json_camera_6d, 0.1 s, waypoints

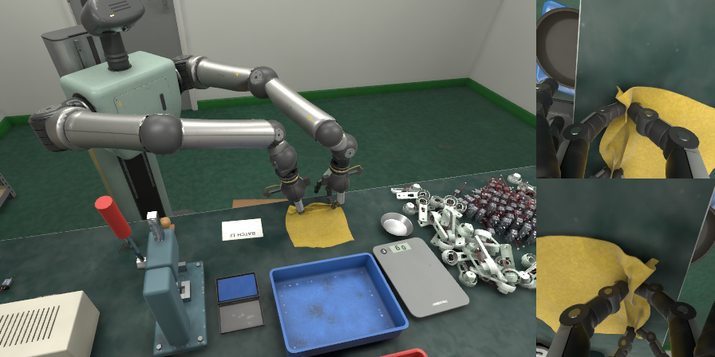R 107 104 1011, 28 71 65, -19 -63 76, 1, tips 0 -5 146, 23 103 129, 0 13 147, -23 102 129. L 221 84 1036, 0 76 65, 34 61 -72, 0, tips 0 11 145, 23 -78 145, 0 -7 148, -23 -77 145. Camera 759, 0 -76 -65
{"right": {"position": [0.107, 0.104, 1.011], "rotation": [-0.943, 0.330, 0.041, -0.186, -0.626, 0.758], "gripper": 0.001, "thumb": [0.000, -0.005, 0.146], "index": [0.023, 0.103, 0.129], "middle": [0.000, 0.013, 0.147], "ring": [-0.023, 0.102, 0.129]}, "left": {"position": [0.221, 0.084, 1.036], "rotation": [0.942, -0.218, 0.256, 0.336, 0.611, -0.717], "gripper": 0.000, "thumb": [0.000, 0.011, 0.145], "index": [0.023, -0.078, 0.145], "middle": [0.000, -0.007, 0.148], "ring": [-0.023, -0.077, 0.145]}}

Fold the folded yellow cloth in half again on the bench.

{"right": {"position": [0.107, 0.104, 1.011], "rotation": [-0.944, 0.327, 0.040, -0.187, -0.632, 0.752], "gripper": 0.000, "thumb": [0.000, -0.003, 0.145], "index": [0.023, 0.102, 0.129], "middle": [0.000, 0.006, 0.146], "ring": [-0.023, 0.103, 0.129]}, "left": {"position": [0.223, 0.086, 1.033], "rotation": [0.945, -0.222, 0.242, 0.328, 0.595, -0.734], "gripper": 0.000, "thumb": [0.000, -0.004, 0.138], "index": [0.023, -0.078, 0.145], "middle": [0.000, 0.016, 0.136], "ring": [-0.023, -0.077, 0.145]}}
